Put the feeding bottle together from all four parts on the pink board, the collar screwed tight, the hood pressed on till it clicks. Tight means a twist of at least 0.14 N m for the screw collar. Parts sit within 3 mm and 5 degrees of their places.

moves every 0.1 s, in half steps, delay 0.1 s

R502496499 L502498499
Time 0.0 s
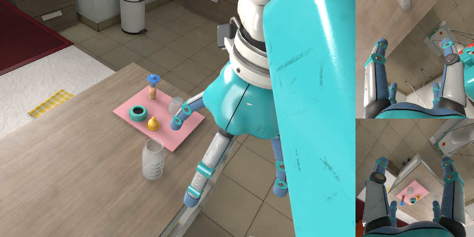C546 R581575402500600500442500418126t500427623i572500623m500572623r428500623e646554402 L523561293500600500557500582126t500573623i573500623m500427623r427500623e536541231

B504500504
B515500514
R498500501 L498498501 B529501530
R492502500 L494500500 B542502543
B551503550
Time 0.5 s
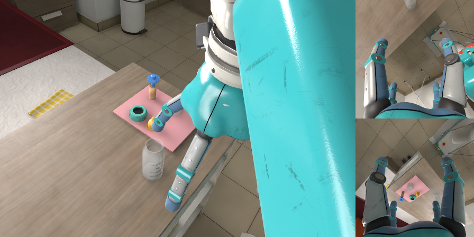C546 R567574403500600500447500415126t500427623i572500623m500572623r428500623e635554406 L515560291500600500552500585126t500573623i573500623m500427623r427500623e532541230

L499498498 B555505552
B557507546
B553508536
B545509521
L504496501 B532510506
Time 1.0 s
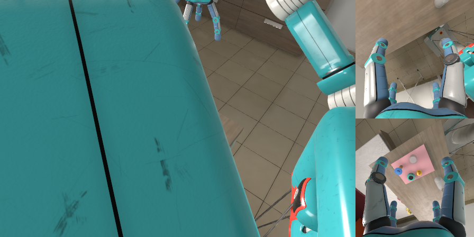C546 R513575397501600500469500405126t500427623i572500623m500572623r428500623e579554416 L489561276500600500531500595126t500573623i573500623m500427623r427500623e521541221

R510492500 B518511492
L510494500
R508496502
hold
hold
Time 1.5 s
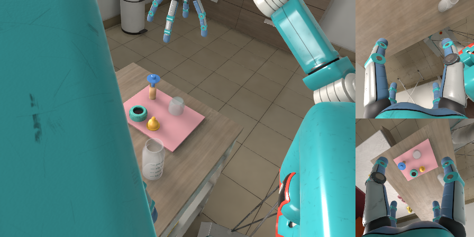C546 R509575399500600500468500405126t500427623i572500623m500572623r428500623e570554418 L485561279500600500531500595126t500573623i573500623m500427623r427500623e514541222

hold
hold
hold
hold
hold
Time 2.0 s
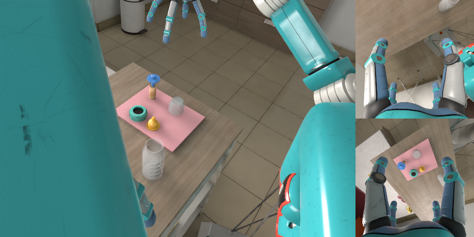C546 R508575399500600500468500405126t500427623i572500623m500572623r428500623e570554418 L484561278500600500531500595126t500573623i573500623m500427623r427500623e515541222

R500500502t500502500i498500500m500498500r502500500 L503504503503498497500t500499501i498500501m500502501r502500501 B500500500
R497504503500502500500t500506502i491500503m500491503r509500503e502498500 L507514506507496496500t500499500e500502490
R499508506t500503500i497500500m500497500r503500500e504496501 L508518508512494495500t500495502i493500503m500507503r507500503e506500483
R494510509500504500500t500503501i495500502m500495502r505500502e504496501 L505524512513492491500t500499499i499500499m500501499r501500499e506500483
R489514510t500511502i483500503m500483503r517500503e502498500 L505528514513490489500t500495501i493500502m500507502r507500502e499508481
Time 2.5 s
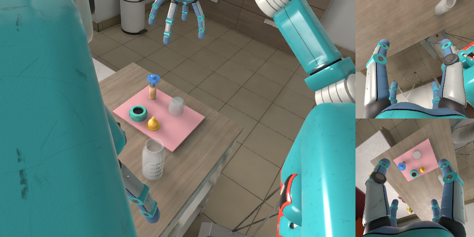C546 R508577400500600500467500405122t500432624i567500625m500567625r433500625e571554418 L486565280504600506528493596126t500570624i569500625m500431625r431500625e515541220

R494512509500504500500t500503499i499500498m500499498r501500498e502498500 L507528514515490489500t500500499i502500498m500498498r498500498e495516480
R494514509500504500500i502500497m500502497r498500497e502500500 L509534515517490490500t500496501i494500501m500506501r506500501
R491516510500504500500t500499498i505500497m500505497r495500497e500504502 L508536516517490488500t500501499i503500498m500497498r497500498
R489516510500504502500t500502499i499500498m500499498r501500498e497506503 L510538519520488486500
R491518510502506500500t500505500i496500500m500496500r504500500 L509540521520486486500t500501499i502500499m500498499r498500499
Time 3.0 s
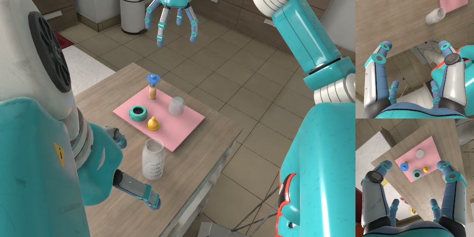C546 R505581403501600500464500407113t500436623i563500624m500563624r437500623e571553418 L487574285514597521517476596121t500567624i566500624m500434624r434500624e514546215

R491522512502506500500t500506500i496500500m500496500r504500500 L511544523522486485500i501500499m500499499r499500499
R489524512500504500500i495500500m500495500r505500500 L511546523522486485500t500499500i499500500m500501500r501500500
R491524512500506500500 L511548523522486485500
R491524512500506500500t500505500i495500500m500495500r505500500 L509546523525486483500t500499500i499500500m500501500r501500500
R489526512500506500500t500502500i495500500m500495500r505500500 L510548525525486483500
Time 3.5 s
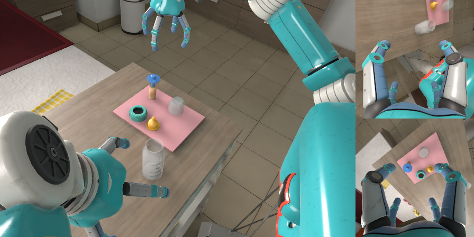C546 R502588406500600500459500409100t500443623i557500623m500557623r443500623e569556419 L490588293524587543499456590122t500567623i568500623m500432623r432500623e511554207

R489526510500506500500t500505500i495500500m500495500r505500500 L510548525525486483500
R491526510500506502500t500502500i495500500m500495500r505500500 L510550525525484483500t500495501i493500502m500507502r507500502
R491528510500506502500t500506500i495500500m500495500r505500500 L510552525523484483500t500499500i499500500m500501500r501500500
R494528509500506500500t500502500i495500500m500495500r505500500 L510550527523486483500t500496501i493500501m500507501r507500501e494534484
R492528508500506500500t500506500i495500500m500495500r505500500 L509550529525486483500t500501499i502500499m500498499r498500499e493536486
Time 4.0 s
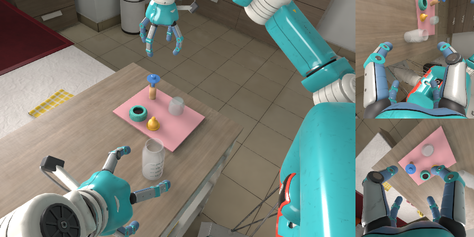C546 R499597410500600500453500412087t500450623i550500623m500550623r450500623e568561421 L493602300529570565477439576115t500564624i564500624m500436624r436500624e509564201

R494528509502506500500t500507500i495500500m500495500r505500500 L510548527525484483500t500496501i494500501m500506501r506500501e493538488
R494528507500506500500t500506500i495500500m500495500r505500500 L512546528525484483500t500501499i502500499m500498499r498500499
R497526505500504500500t500502500i495500500m500495500r505500500 L511546530522486485500
R497526505500504500500t500504500i495500500m500495500r505500500 L511546530522488485500t500500499i501500499m500499499r499500499
R497526505500506500500t500505500i495500500m500495500r505500500e501504502 L508542527522486485500t500500499i501500500m500499500r499500500
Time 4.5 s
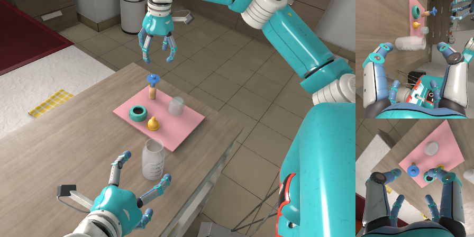C546 R497605412501600500449500414073t500456623i543500623m500543623r457500623e567564422 L495615309529549582457430557113t500564623i563500624m500437624r437500624e506575198

R499526504500506500500t500505500i495500500m500495500r505500500e501502502 L508540525520486486500t500498500i499500500m500501500r501500500
R500522500500504502500t500505500i495500500m500495500r505500500e502510507 L508538525519488488500t500500501i500500499m500500499r500500499
R500522502500504500500t500505500i495500500m500495500r505500500 L508538525520488486500t500498501i499500500m500501500r501500500
R500520502500504500500t500505500i495500500m500495500r505500500 L508532525517490488500t500499500
R502518499500504500500t500505500i495500500m500495500r505500500 L507528522515490489500i499500500m500501500r501500500
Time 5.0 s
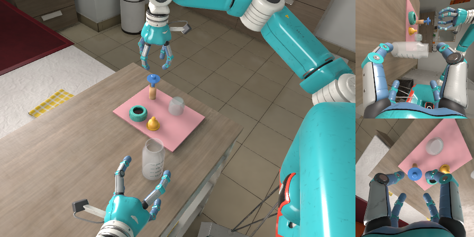C546 R496613413501600500445500417058t500464623i536500623m500536623r464500623e567567423 L497627316523529593441428537111t500562624i562500623m500438623r438500623e503593198

R502516500t500506500i495500500m500495500r505500500 L507526520515490491500t500496500i492500501m500508501r508500501
R500514500502502500500t500505499i494500499m500494499r506500499 L506522518513492491500t500501500i499500500m500501500r501500500
R500512500502504500500t500513496i482500494m500482494r518500494 L504518516510494492500t500496501i494500501m500506501r506500501
R502510500t500502499i497500499m500497499r503500499 L505514514510494494500t500501500i503500500m500497500r497500500
Rt500510497i487500496m500487496r513500496 L504508507i502500499r498500499
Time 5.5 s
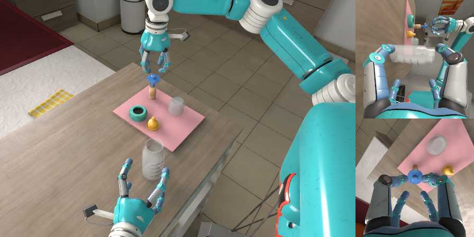C546 R495618413500600501442501418034t500476621i523500621m500523621r477500621e567569424 L498633322518516597433430524103t500559624i557500624m500443624r443500624e504609200

Rt500496502i505500503m500505503r495500503 Li503500499m500497499r497500499
Rt500504499i493500498m500493498r507500498
Rt500495502i507500503m500507503r493500503
hold
hold
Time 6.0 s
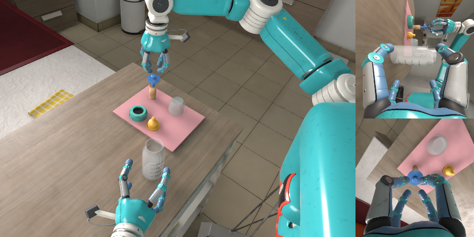C546 R496618413500600501442501418033t500476622i522500622m500522622r478500622e567569424 L498634322517514597432430522108t500561623i560500623m500440623r440500623e504613201

R502496499 L502496499
R502494499 L502494499
hold
hold
hold
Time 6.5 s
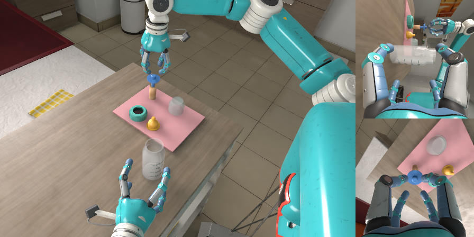C546 R496618413500600501442501418040t500473623i527500623m500527623r473500623e567569424 L498634322517514597432430522108t500561623i560500623m500440623r440500623e504613201

Rt500502500i497500499m500497499r503500499 L503498505
R502502499t500506498i490500497m500490497r510500497 L504500509
R502506500t500503500i495500499m500495499r505500499 L503502513
R500506500t500509497i487500495m500487495r513500495 L502504515
R500506498t500501500i499500500m500499500r501500500 L504506517
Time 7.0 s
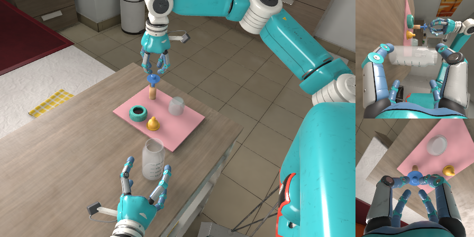C546 R496619413501600501442501418029t500477622i520500622m500520622r480500622e567570424 L499634325517514597432430522108t500561623i560500623m500440623r440500623e504613202

R500508498t500506498i491500497m500491497r509500497 L505506520
R500508500t500498501i503500502m500503502r497500502 L505504522
R500508500t500504499i495500499m500495499r505500499 L504504524
R502510500t500498501i503500502m500503502r497500502 L505506522
R502510499t500504499i494500498m500494498r506500498 L505506522
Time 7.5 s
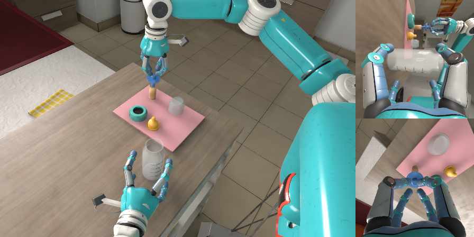C546 R495622412500600501442501418019t500482621i514500620m500514620r486500620e567571424 L500637331517514597432430522108t500561623i560500623m500440623r440500623e502615207

R500508500t500498501i502500501m500502501r498500501 L505506522
R500508500t500505498i493500497m500493497r507500497 L505506520
R500506498t500498501i502500501m500502501r498500501 L504504517
R502506499t500504499i495500498m500495498r505500498 L504504516
R502504499t500497503i508500504m500508504r492500504 L503502513
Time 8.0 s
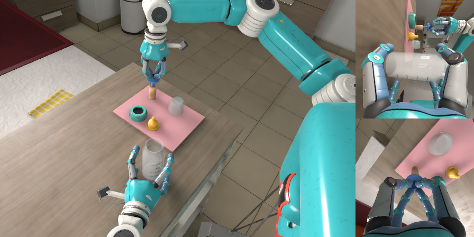C546 R495625412500600501442501418015t500484621i512500620m500512620r488500620e566572425 L501639336517514597432430522108t500561623i560500623m500440623r440500623e501618213

R502504500t500497502 L501502511
Ri509500504r491500504
Ri504500501r496500501
hold
hold
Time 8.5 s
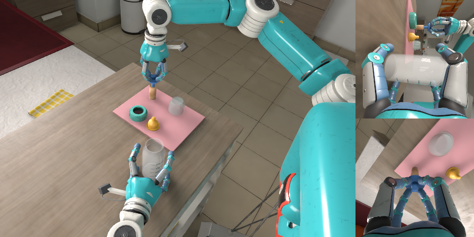C546 R495626412500600501442501418024t500481623i519500623m500518623r481500623e566573425 L501640338517514597432430522108t500561623i560500623m500440623r440500623e500619215

Lt500495500i496500500m500504500r504500500
Lt500494500i495500500m500505500r505500500
Li495500500m500505500r505500500
Rm500502500 Li495500500m500505500r505500500
Li495500500m500505500r505500500
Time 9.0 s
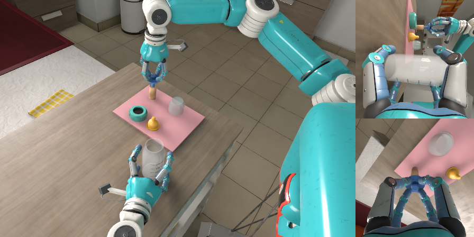C546 R495626412500600501442501418024t500481623i519500623m500518623r481500623e566573425 L501640338517514597432430522098t500555623i556500623m500444623r444500623e500619215

Lt500499500i495500500m500505500r505500500
Rm500501500 Lt500498500i495500500m500505500r505500500
Rm500499500 Lt500497500i495500500m500505500r505500500
Rr500500501 Lt500496500i495500500m500505500r505500500
Ri500500501 Lt500496500i495500500m500505500r505500500
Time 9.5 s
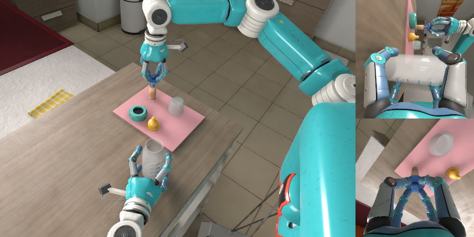C546 R495626412500600501442501418025t500481623i519500623m500520623r481500623e566573425 L501640338517514597432430522088t500552623i549500623m500451623r451500623e500619215

Lt500496500i499500500m500505500r505500500
Lt500496500m500500501r505500500
Lt500501500i498500500m500501500r501500500
Lt500492499i484500498m500515498r514500498
Lt500482497i471500494m500529493r527500494
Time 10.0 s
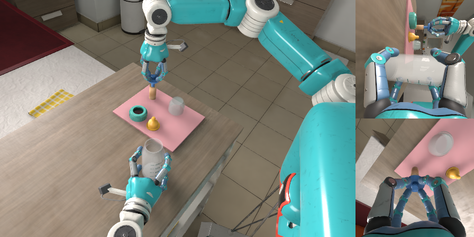C546 R495626412500600501442501418025t500481623i519500624m500519623r481500624e566573425 L501640338517514597432430522083t500550623i549500623m500453623r454500623e500618215

Ri500500499 Lt500475495i463500490m500536489r535500489
Rr500500499 Lr533500491
hold
L502498500r532500491
hold
Rm500501500
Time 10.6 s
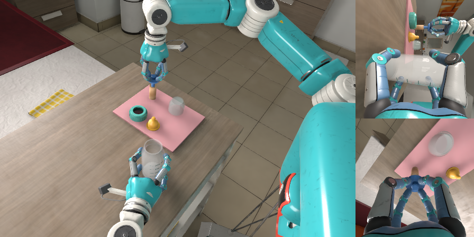C546 R495626412500600501442501418024t500481623i519500623m500519623r481500623e566573425 L501640338517514597432430522076t500546622i546500623m500456623r458500623e500618215

hold
Rt500504500i497500500m500497500r503500500
Ri496500500r504500500
Rt500504500m500496500
Rt500504500i496500500m500496500r504500500
Rt500504500i496500500m500496500r504500500
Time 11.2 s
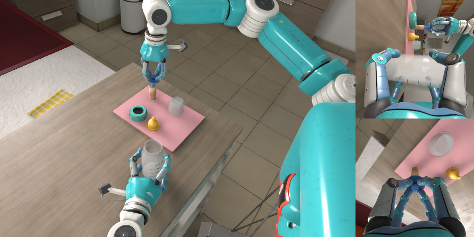C546 R495626412500600501442501418017t500485623i516500623m500516623r484500623e566573425 L501640338517514597432430522076t500546622i546500623m500456623r458500623e500618215

Rt500504500i496500500m500496500r504500500
Rt500499500i501500500m500501500r504500500
Rt500501499i499500499m500498499r501500499
Rt500505498i493500497m500493497r505500497
Rt500508496i488500494m500488494r510500494 Li465499490m501534489r532499490
Rt500509495i486500493m500486493r513500493 Li465499490m501534489r532499490
Li465499490m501534489r532499490
Rt500508496 Li465499490m501534489r532499490
Rr511500494 Li465499490m502534489r532499490
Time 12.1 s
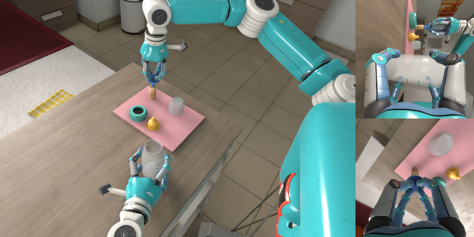C546 R495626412500600501442501418011t500488622i513500622m500513623r489500622e566573425 L501640338517514597432430522076t500546622i546500623m500456623r458500622e500618215

Li465499490m502534489r532499490
Li465499490m502534489r532499490
R500492500 Li465499490m502534489r532499490
R500486498 Li465499490m502534489r532499490
R500478498 Li465499490m502534489r532499490
R502474499 Li465499490m502534489r532499490
R502468499 L502498500500500500500i465499490m502534489r532499490
R502462500e503482495 Li465499490m502534489r532499490
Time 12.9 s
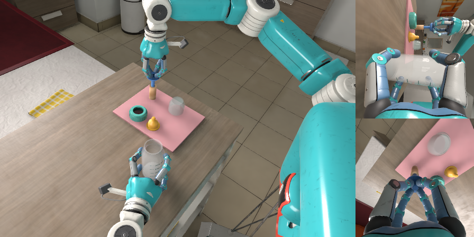C546 R495623412501600501442501418011t500488622i513500623m500513623r489500622e566572424 L501640338517514597432430522076t500546622i546500623m500456623r458500622e500618215

R502458500e500480492 Li465499490m502534489r532499490
R502456499e500482492 L502498500500500500500i465499490m502534489r532499490
R500454498e499482489 Li465499490m502534489r532499490
R499452498 Li465499490m502534489r532499490
R501450494 L502498500500500500500i465499490m503534489r532499490
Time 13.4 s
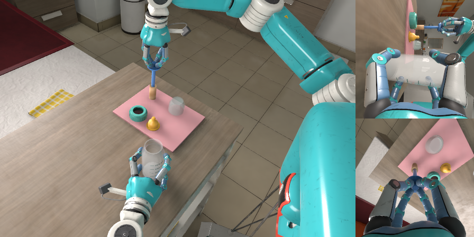C546 R495612412500600501442501418011t500488622i513500623m500513623r489500622e566567422 L501640338517515597432430523076t500546622i546500623m500456623r458500623e500618215

R504448484 Li465499490m503534489r532499490
R505452470 Li465499490m503534489r532499490
R505454456 L502498500498500500500i465499490m503534489r532499490
R507460446 Li465499490m503534489r532499490
R509466440 L502498500500500502500i465499490m503534489r532499490
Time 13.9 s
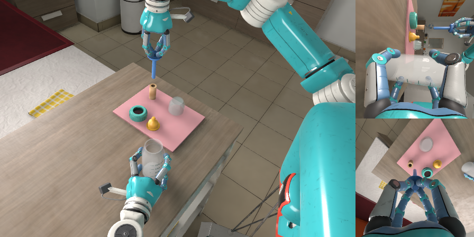C546 R495599406500600501442501418011t500488622i513500623m500513623r489500622e565561418 L501640338517516597432430524076t500546622i546500623m500456623r458500622e499616216

R510470435e495478478 Li465499490m503534489r532499490
R509472430e494476476 L502498500500500500500i465498490m503534489r532498490
R510478428e490482475 Li465498490m503534489r532498490
R510482426498500500500e490486475 L501498502500500500500i465498490m503534489r532498490
R510484426m499487493r510501495 Li465498490m503534489r532498490
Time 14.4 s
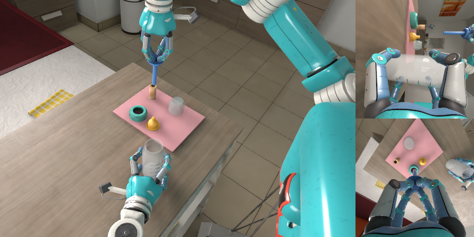C546 R497592388500600501442501418011t500488622i513500623m500513623r489500622e563556412 L501640338517517597433430524076t500546622i546500623m500456623r458500623e499616216

R510486426 L500498500i465498490m503534489r532498490
R511490424 L500498500500500500500i465498490m503534489r532498490
R510492426 Li465498490m504534489r532498490
R509494430 L502498500498500501500i465498490m504534489r532498490
R507496430e488488464 Li465498490m504534489r532498490
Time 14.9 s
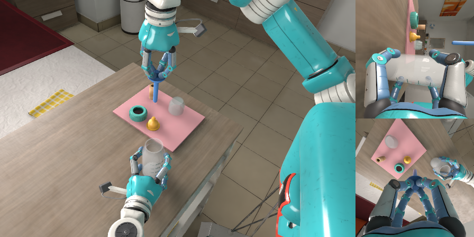C546 R499589367501600500442501418011t500488622i513500622m500513623r488500622e559553404 L501640338517517597433430524076t500546622i546500623m500456623r458500623e499615216

R506498434 Li465498490m504534489r532498490
R507500438 Li465498490m504534489r532498490
R507502446 Li465498490m504534489r532498490
R507502448 Li465498490m504534489r532498490
R506504452i487501493m499486493r510501495 Li465498490m504534489r532498490
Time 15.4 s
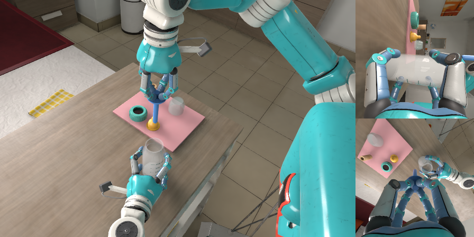C546 R500590350501600500442501418011t500488622i513500622m500513623r488500622e555551395 L501640339517519597433430525076t500546622i546500623m500456623r458500623e499614216

R504508460 Lt500479497i465498490m504534490r532498491
R504510468i487501493m499486493r510501495 Li465498490m504534490r532498491
R504508474i487501493m499487493r510501495 Li465498490m504534490r532498491
R503504486i487501493m499487493r510501495 Li464498490m504534489r531498490
Ri487501493m499487493r510501495 Li464498490m504534490r531498491
